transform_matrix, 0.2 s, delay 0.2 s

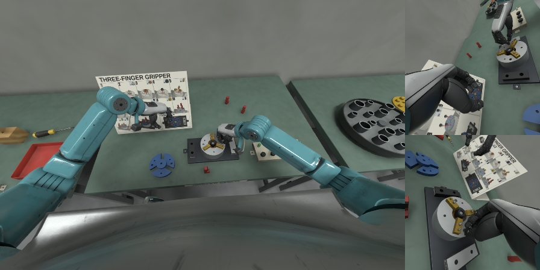R 406 -130 87, 0 -1 -100, 77 64 -1, 1, tips 15 39 125, 24 54 126, 6 57 125. L 466 139 174, 1 0 -100, -65 76 0, 30, tips 15 -24 124, 24 -69 126, 6 -69 126. Base. Camera 96 -6 650, 53 -4 -85, -8 -100 0
right matrix: -0.641 0.767 -0.001 0.406 0.767 0.641 -0.015 -0.130 -0.011 -0.010 -1.000 0.087; gripper: 0.001; thumb: 0.015 0.039 0.125; index: 0.024 0.054 0.126; middle: 0.006 0.057 0.125
left matrix: -0.762 -0.647 0.005 0.466 -0.647 0.762 0.002 0.139 -0.005 -0.002 -1.000 0.174; gripper: 0.030; thumb: 0.015 -0.024 0.124; index: 0.024 -0.069 0.126; middle: 0.006 -0.069 0.126
base: 0.000 0.000 0.000

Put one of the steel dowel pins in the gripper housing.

right matrix: -0.642 0.767 0.019 0.405 0.767 0.642 0.007 -0.131 -0.007 0.019 -1.000 0.081; gripper: 0.000; thumb: 0.016 0.044 0.123; index: 0.024 0.051 0.125; middle: 0.006 0.054 0.125
left matrix: -0.762 -0.647 0.005 0.466 -0.647 0.762 0.002 0.139 -0.005 -0.001 -1.000 0.174; thumb: 0.016 -0.024 0.124
